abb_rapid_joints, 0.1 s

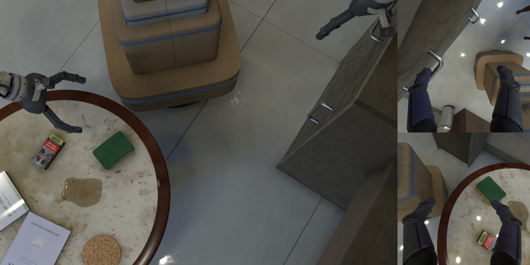R joints 117 72 -114 115 -46 23 151, 401 -268 643, 12 63 -77, 98 -20 -1, 112, tips 0 -65 146, 0 64 146. L joints -15 139 29 106 -68 39 -132, 396 396 766, 0 0 -100, 0 -100 0, 126, tips 0 75 146, 0 -74 147. Torso joints 191. Camera 759 -36 1582, -23 5 -97, 20 98 0
T_ROB_R: MoveAbsJ [116.7,72.1,-113.6,114.7,-45.9,23.0,150.6], vmax, fine, tool0;
T_ROB_R: g_MoveTo 111.7;
T_ROB_R: Set_thumb [0.0,-64.6,146.2];
T_ROB_R: Set_index [0.0,63.7,146.5];
T_ROB_L: MoveAbsJ [-14.6,139.5,29.4,106.1,-68.4,38.8,-131.9], vmax, fine, tool0;
T_ROB_L: g_MoveTo 126.1;
T_ROB_L: Set_thumb [0.0,74.6,146.0];
T_ROB_L: Set_index [0.0,-74.1,146.5];
Set_torso [190.9];

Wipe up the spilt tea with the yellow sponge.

T_ROB_R: MoveAbsJ [111.0,77.6,-117.0,120.0,-30.8,10.9,158.4], vmax, fine, tool0;
T_ROB_R: g_MoveTo 111.5;
T_ROB_R: Set_index [0.0,63.7,147.0];
T_ROB_L: MoveAbsJ [-14.7,139.5,29.4,106.1,-68.3,38.7,-131.8], vmax, fine, tool0;
